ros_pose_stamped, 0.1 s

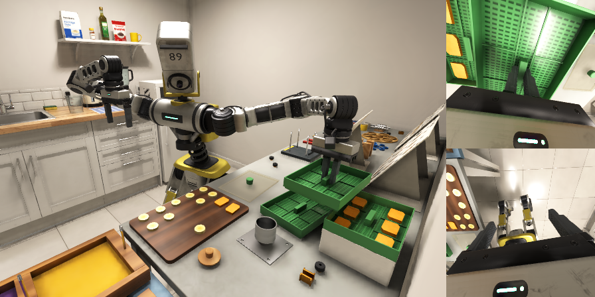R 281 -111 262, 0 0 -100, 0 -100 0, 110. L 117 632 163, 0 -1 -100, -25 -97 1, 14. Base. Camera 809 716 486, -78 -51 -35, -55 83 0
right_pose: {position: {x: 0.2811, y: -0.1105, z: 0.2622}, orientation: {x: -1.000, y: 0.000, z: 0.000, w: 0.000}}
right_gripper: {position: 0.1100}
left_pose: {position: {x: 0.1167, y: 0.6315, z: 0.1631}, orientation: {x: 0.992, y: -0.126, z: 0.000, w: 0.007}}
left_gripper: {position: 0.0135}
base: {forward: 0.0000, left: 0.0000, turn_left: 0.000}

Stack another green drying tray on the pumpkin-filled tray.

right_pose: {position: {x: 0.2810, y: -0.1109, z: 0.2617}, orientation: {x: -1.000, y: 0.000, z: 0.000, w: 0.000}}
left_pose: {position: {x: 0.1262, y: 0.6620, z: 0.1640}, orientation: {x: 0.993, y: -0.118, z: 0.000, w: 0.002}}
left_gripper: {position: 0.0004}
